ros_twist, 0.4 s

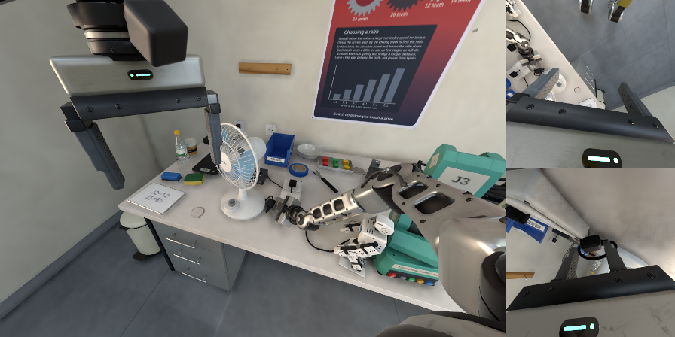R 570 -371 40, 89 2 -46, -34 70 -63, 47. L 340 -28 483, 0 0 -100, 0 100 0, 110. Camera 119 -39 608, 74 -37 -56, -44 -90 0

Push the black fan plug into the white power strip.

right_twist: {linear: {x: 0.024, y: -0.002, z: -0.008}, angular: {x: 0.02, y: -0.01, z: 0.00}}
right_gripper: {position: 0.047}
left_twist: {linear: {x: 0.000, y: 0.000, z: 0.000}, angular: {x: 0.00, y: 0.00, z: 0.00}}
left_gripper: {position: 0.110}
